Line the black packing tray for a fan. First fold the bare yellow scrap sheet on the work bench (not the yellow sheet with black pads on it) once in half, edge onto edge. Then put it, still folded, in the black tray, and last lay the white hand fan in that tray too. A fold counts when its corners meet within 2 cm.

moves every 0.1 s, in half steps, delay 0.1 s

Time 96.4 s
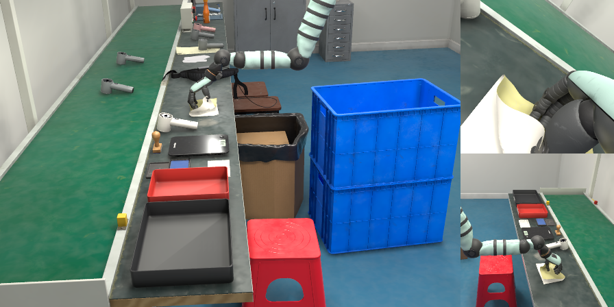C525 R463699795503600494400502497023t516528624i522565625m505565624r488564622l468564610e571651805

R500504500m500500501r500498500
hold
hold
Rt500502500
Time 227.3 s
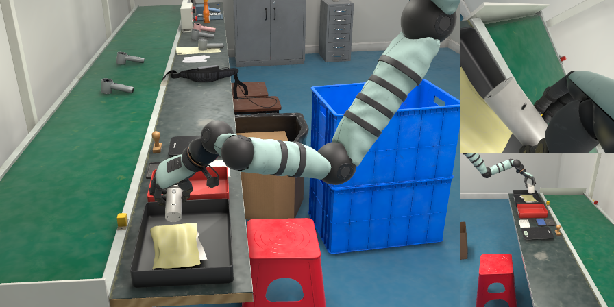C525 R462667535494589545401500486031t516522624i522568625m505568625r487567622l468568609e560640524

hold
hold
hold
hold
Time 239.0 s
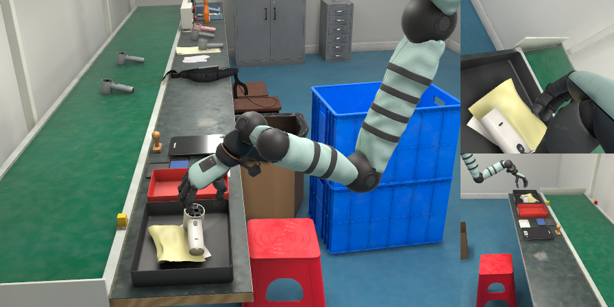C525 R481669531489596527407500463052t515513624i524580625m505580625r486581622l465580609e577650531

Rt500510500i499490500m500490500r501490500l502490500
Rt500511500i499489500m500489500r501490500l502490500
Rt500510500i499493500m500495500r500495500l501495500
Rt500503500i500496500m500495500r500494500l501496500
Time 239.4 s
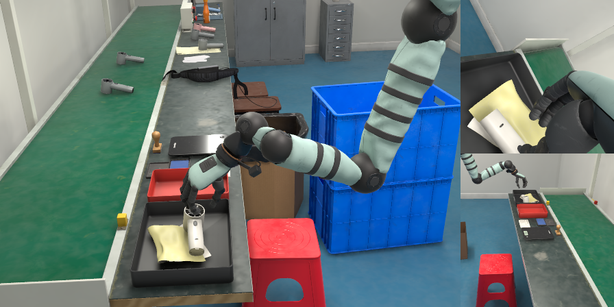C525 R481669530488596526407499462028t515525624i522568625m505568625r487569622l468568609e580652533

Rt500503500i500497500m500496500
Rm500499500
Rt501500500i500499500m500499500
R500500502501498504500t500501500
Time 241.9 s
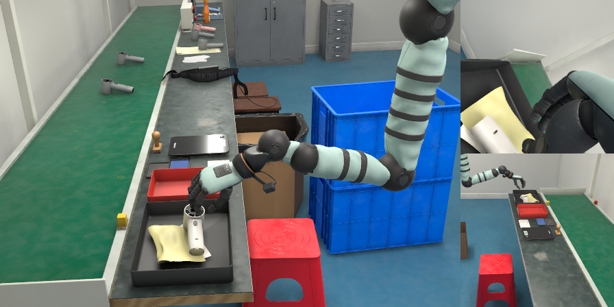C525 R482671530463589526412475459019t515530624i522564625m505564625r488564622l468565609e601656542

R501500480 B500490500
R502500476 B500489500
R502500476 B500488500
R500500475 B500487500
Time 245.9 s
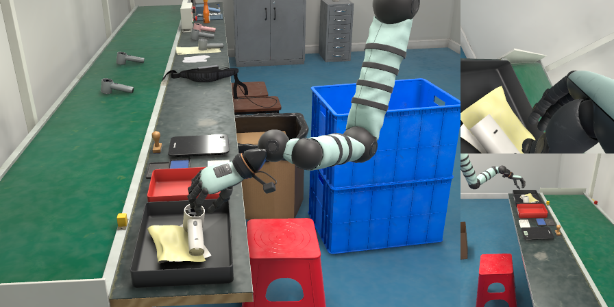C525 R482671530463589526412476459019t515530624i522564625m505564625r488564622l468565609e585650571

hold
R500504498497492497500
R501508496493482494500
R500512498491476494500
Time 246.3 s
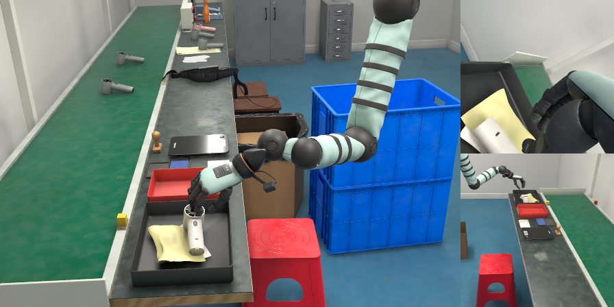C525 R482672529463590523414476456019t515530624i522564625m505564625r488564622l468565609e585650572

R499512494491472494500
R501514494492472492500
R501512496490474491500
R501512496490474491500
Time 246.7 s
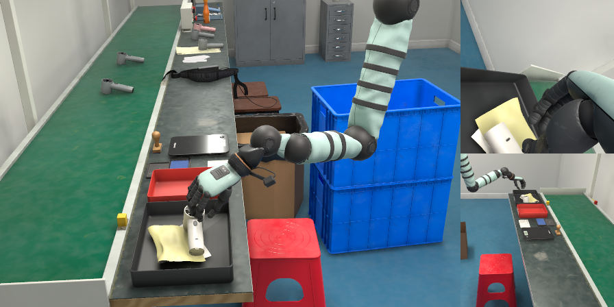C525 R482675528465593511423478441019t515530624i522564625m505564625r488564622l468565609e587653580

R501512494491476494500
R501512494489476493500
R501512494490474491500
R501514496490472491500
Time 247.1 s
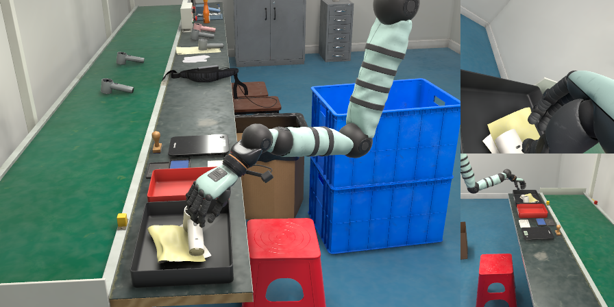C525 R483677526469595498434477429019t515530624i522564625m505564625r488564622l468565609e585653586

R500514492490470491500
R500516492493468488500
R498514489499468485500
R496514489504468484500
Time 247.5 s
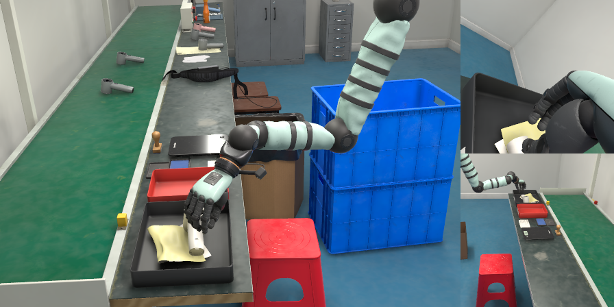C525 R483681524477597488450478417019t515530624i522564625m505564625r488564622l468565609e576650588

R497514487508466483500
R499512487510466484500
R499510487510466486500
R499512487508468485500
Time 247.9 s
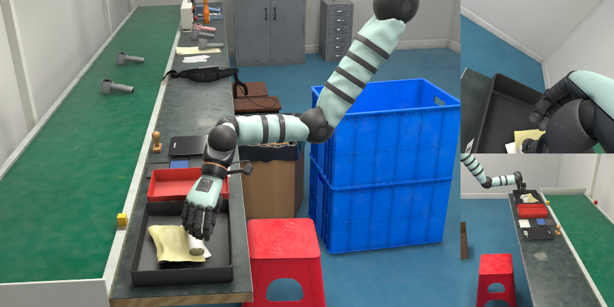C525 R483684521491599490470488405019t515530624i522564625m505564625r488564622l468565609e559642587

R496512489508468485500
R498512489507470487500
R500512492507476489500
R501522496506486493500
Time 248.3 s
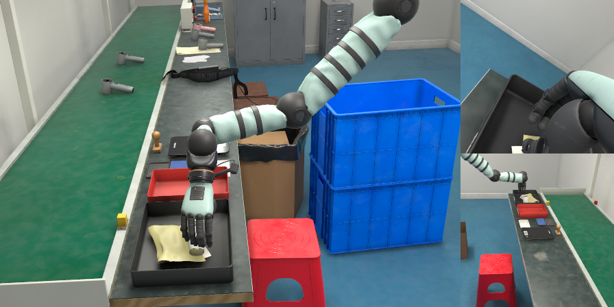C525 R483687519503600495492495400019t515530624i522564625m505564625r488564622l468565609e543628583

R498532500
R501526502
R500510502
hold
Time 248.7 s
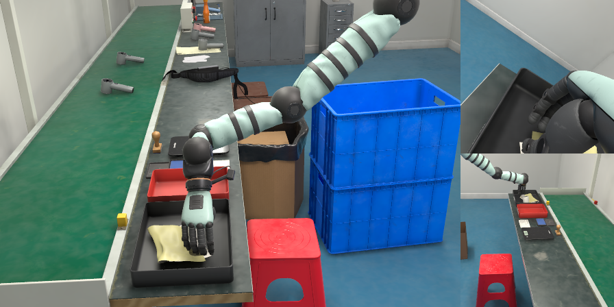C525 R484692519505600497496497400019t515530624i522564625m505564625r488564622l468565609e539624582

hold
R500510502501498504500t500501500i500499500m500498500r500498500l500499500
R499520504500498508500m500499500l501497500
R501520504501498506500t500506498i500497499m500498499
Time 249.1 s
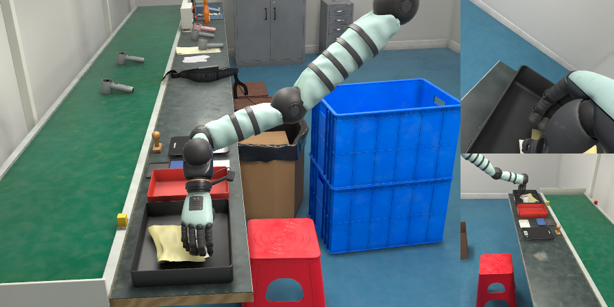C525 R483693519503600498497498400018t515530624i522563625m505563625r488563622l468565609e539624582

R501516502501498504500t500502500i500499500m500499500l500499500
R498514500t500502500i500499500m500499500
R500514500t500505499i500497500m500498500
R500512500t500499500i500500501m500500501
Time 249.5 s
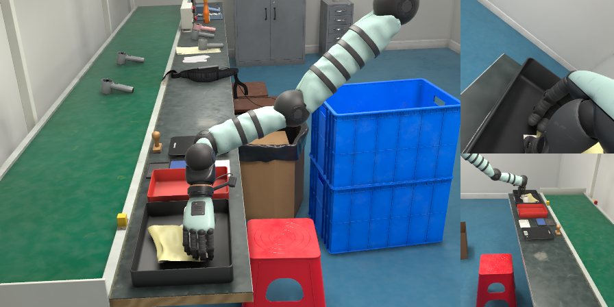C525 R483697520500600498498498400013t515534624i522561625m505561625r488562622l469563609e541626582

R498510500t500497501i500501500m500501500
Rm500501500
Ri500501500
Rt499497501
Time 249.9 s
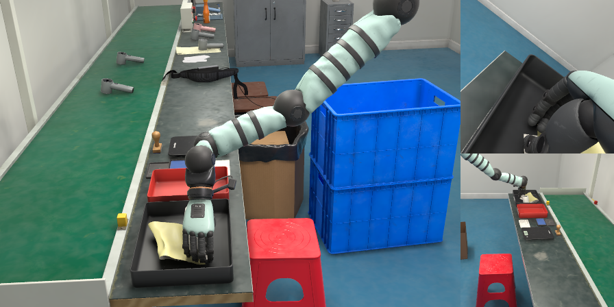C525 R483698520500600498498498400012t516534624i522561625m505561625r488562622l469563609e541626582

Rt499496501
hold
Rt499497501i500499500m500500501r500498500
R502504500t499502501i500495500m500496501r500495500l501496500
R502504499t499503500m500495500r500494500
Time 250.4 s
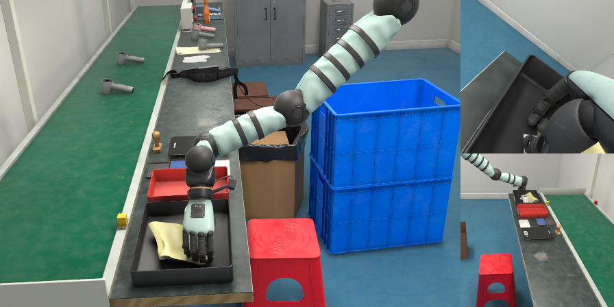C525 R483698520500600498498498400012t516534624i522562625m505561625r488562622l469563609e541626582

R501504496t499504500i499494500m500494500r501494500l501496500
R501506494t499506500i499494500m500494500r501494500l501496500
R501504494i499494500m500494500r501494500l501496500
R503506495t500506499i499494499m500494499r501494500l501496500
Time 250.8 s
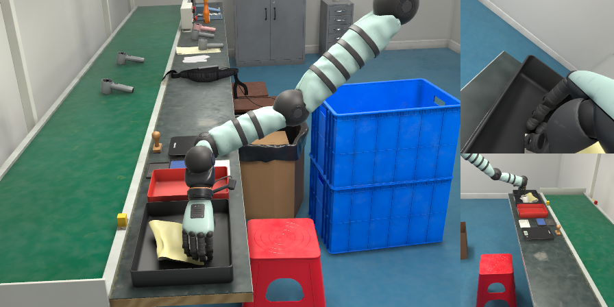C525 R483698519500600498498498400003t515536625i521555626m505554626r489554622l470558609e541626581

Rt500508499i499494498m500494499r500495499l501495500
Rl501495500
Rt501508499i500497499l501495500
Rt501506498i500499500l501496500
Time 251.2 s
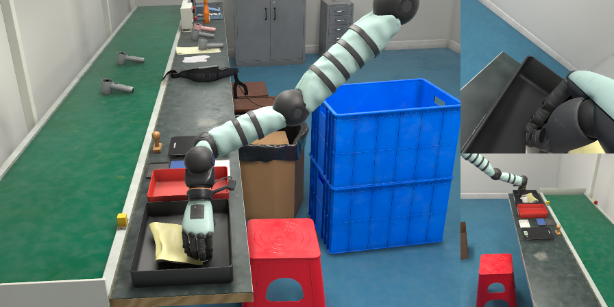C525 R483698518500600498498498400000t514539626i521550625m505548626r489548622l471552609e541626581

Rt502513495i500494498m500496498r500499500
Rt502520492i499490496m500494497
Rt503521492i499489496m500494497
hold
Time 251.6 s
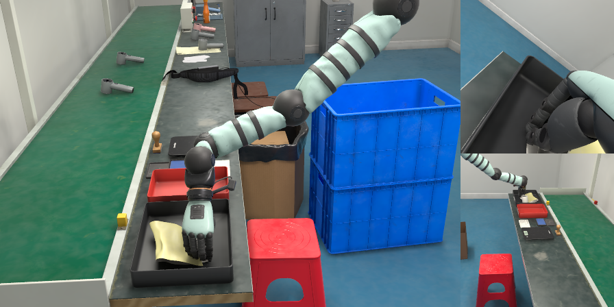C525 R483698518500600498498498400000t514542625i521550625m505547625r489547621l472549609e541626581

hold
hold
R504504501
R504500501
R502496500
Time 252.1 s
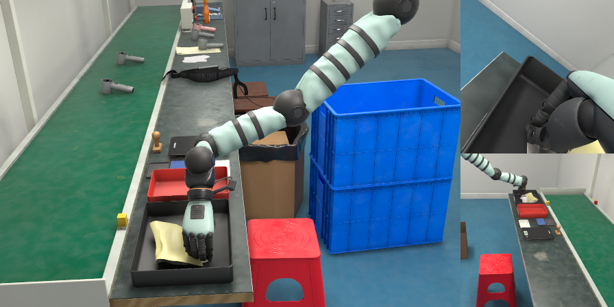C525 R483698518500600498498498400000t514543625i521550625m505547626r489547621l472548609e541626581

R500494500
R498492500
R500496500
hold
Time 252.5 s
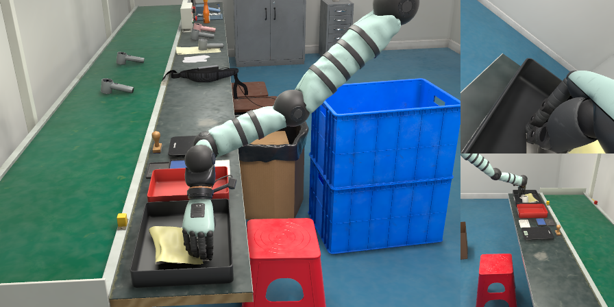C525 R483697518500600498498498400000t514543625i521550626m505548626r489547621l472548609e541626581

hold
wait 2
R500498500t503517493i499491496m500496497r500501500l500501500
R500496500t502506497i500502500m500504500r499507501l499505500
R500494500t501492499i501509500m500510500r499515501l497512500
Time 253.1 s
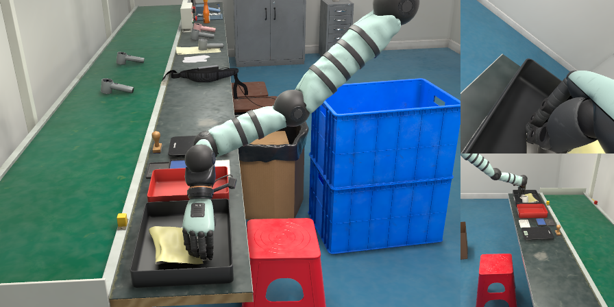C525 R483697518500600498498498400000t514543624i521551626m505548626r489548621l472549609e541626581

R500490500t500486500i501508499m500512500r499512500l497514501
R502482500t500487501i501509500m500512500r499507499l498508500
R505474503i501507500r500505500l499506500
R514472511498506500500
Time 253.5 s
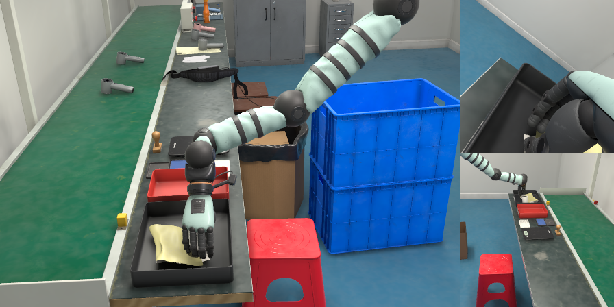C525 R483693518500600498498498400016t515531624i522561625m505562625r488561621l469562610e541626581

R520472521496514499500r500503500
R525476526496516501500
R521478525496514501500
R513486515
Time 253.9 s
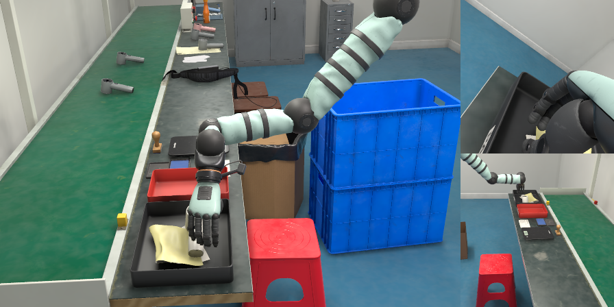C525 R487687523499600495489495401019t515530624i522564625m505564625r488565621l468565610e548633585

hold
hold
hold
R498496501497510503500t500499500i500502500m500501500r500501500l500502500
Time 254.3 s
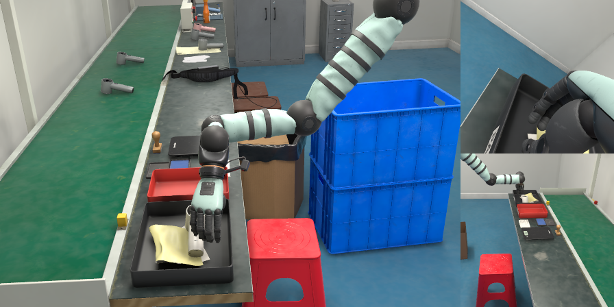C525 R488686524499600494487494401020t515529624i522564625m505564625r488565621l468565610e550635586

R495490503494520507500t500495500i500505500m500505500r500505500l499505500
R495488505492526508500t500492500i501508500m500508500r499508500l498508500
R491484504491530512500t500490500i501510500m500510500r499510500l498509500
R491482504490532514500t500489500i501510500m500511500r499510500l498510500
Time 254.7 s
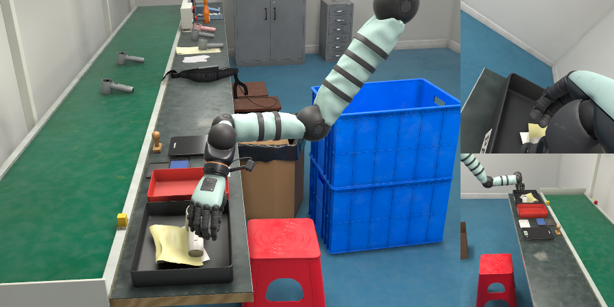C525 R487684524492599490472489405032t515523624i523571625m505570625r487571622l467572610e556640588

R495484505490532514500t500489500i501510500m500511500r499510500l498510500
R493484504490532514500t500490500i501509500m500510500r499509500
R493482504490532514500m500506500l499505500
R491484502499532512500
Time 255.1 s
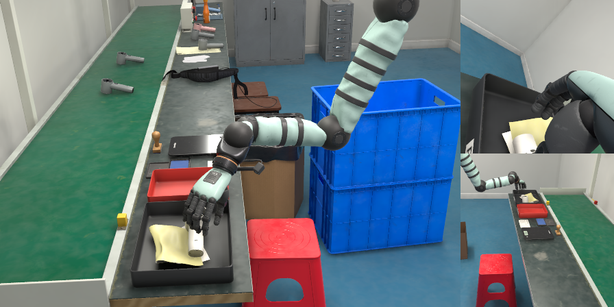C525 R485680525480597487451478415058t515510625i524583625m505584625r486584622l464583610e571648589

R492488500510532511500
R494488499512528509500
R498490500511526507500
R496492499511524507500
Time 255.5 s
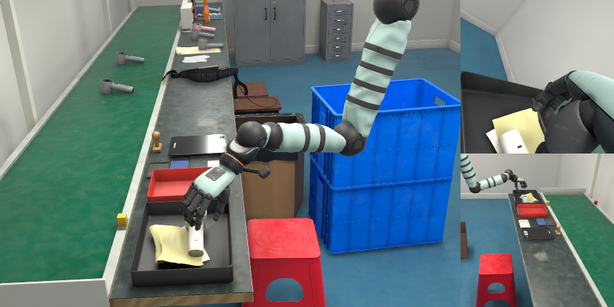C525 R483677526471596497435478427061t515509625i524585625m505585625r486585622l464585610e582652587

R497492497511522507500
R496494499511522507500
R494494501511522507500
R494492499513524507500
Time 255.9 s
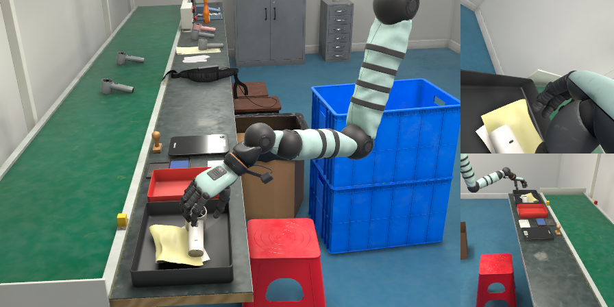C525 R482675527468594509424480438061t515509625i524585625m505585625r486585622l464585610e585653582

R494492499513526505500
R495492497513528505500
R494490499515530508500
R497490497515528508500
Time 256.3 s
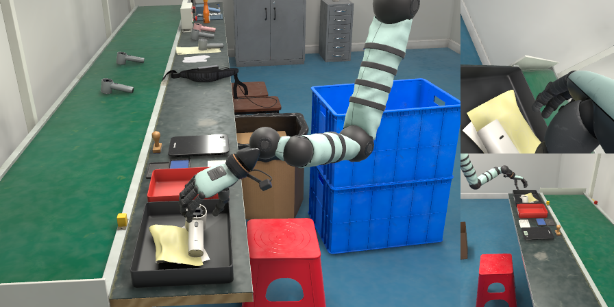C525 R480673528467592523414481453061t515509625i524585625m505585625r486585622l464585610e583650572

R497492497513522505500
R496496499508512502500
hold
hold
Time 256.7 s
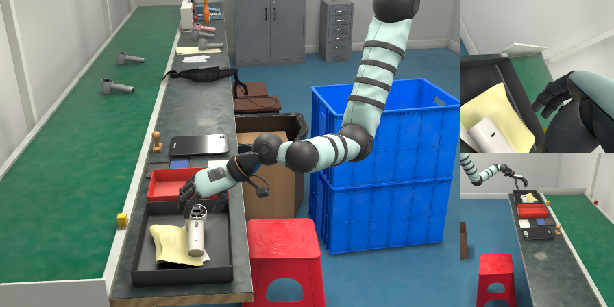C525 R480671528468589533409480464061t515509625i524585625m505585625r486585622l464585610e579645563

R500500498502500500500
hold
R500500500
hold
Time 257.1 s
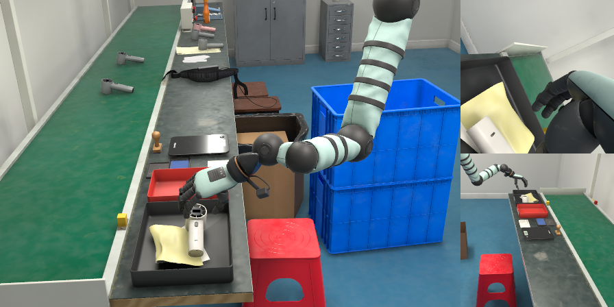C525 R480671528468588534409481464061t515509625i524585625m505585625r486585622l464585610e579645563

R500500502
R500500502 B500501500
R499500504 B500503500
R499500504 B500503500
R499500506 B500503500
R500500510 B500504500
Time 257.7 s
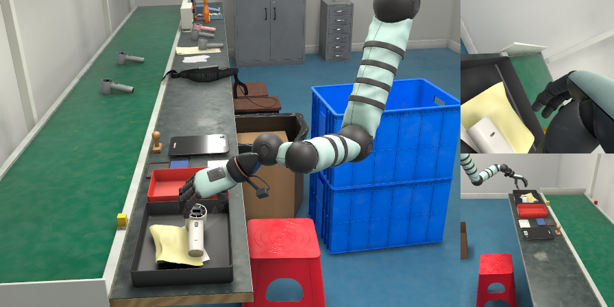C525 R480671527468588534409481464061t515509625i524585625m505585625r486585622l464585610e579645562

R500500510 B500505500
R500500508 B500505500
R499500512 B500505500
R499500514 B500506500
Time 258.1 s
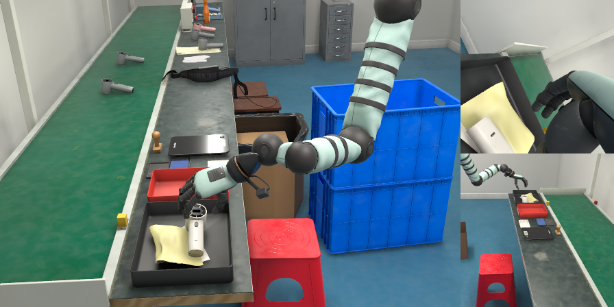C525 R480672528468588534409481464061t515509625i524585625m505585625r486585622l464585610e580646562

R499500514 B500507500
R501500515 B500507500
R501500515 B500508500
R500500516 B500509500
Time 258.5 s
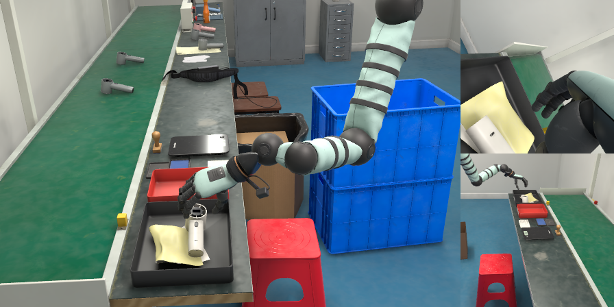C525 R480671528468588534409481464061t515509625i524585625m505585625r486585622l464585610e580647561

R498500516 B501509500
R499500520 B501509500
R499500522 B500510500
R499500520 B500511500
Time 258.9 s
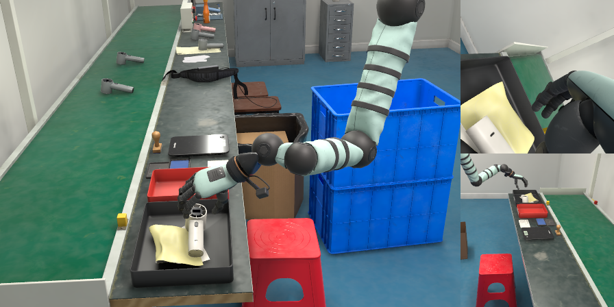C525 R480671528468588534409481464061t515509625i524585625m505585625r486585622l464585610e581648559

R499500520 B500511500
R498500524 B500511500
R500500525 B500512500
R500500525 B500512500
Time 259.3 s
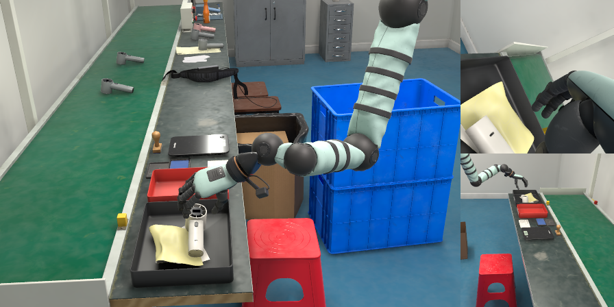C525 R480671528468588534409481464061t515509625i524585625m505585625r486585622l464585610e582649557

R498500524 B500513500
R497500528 B500513500
R500500527 B500514500
R499500529 B500514500
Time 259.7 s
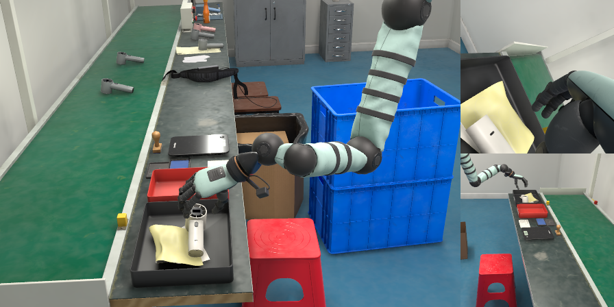C525 R480671528468588534409481464061t515509625i524585625m505585625r486585622l464585610e584650555

R499500529 B501514500
R499500531 B501515500
R497500530 B500515500
R499500529 B500515500
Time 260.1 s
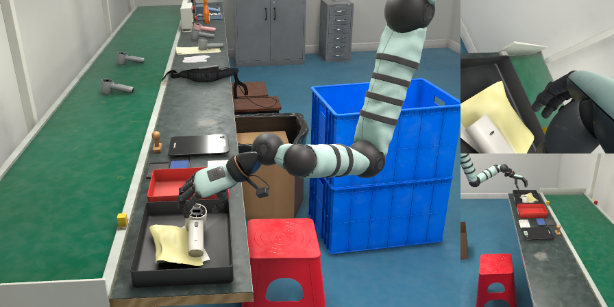C525 R480671528468588534409481464061t515509625i524585625m505585625r486585622l464585610e585652552

R500500533 B500516500
R498500533 B500516500
R499500531 B500516500
R498500534 B500516500
